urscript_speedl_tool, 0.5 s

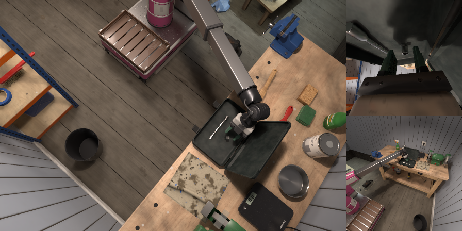R 380 1029 204, -33 88 -34, 71 0 -70, 40. Camera 1081, 9 96 27, 100 -9 0

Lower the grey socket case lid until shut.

speedl(in_tool([-0.002, 0.002, -0.014, 0.00, 0.01, 0.00]), a=5)
rq_move(145)
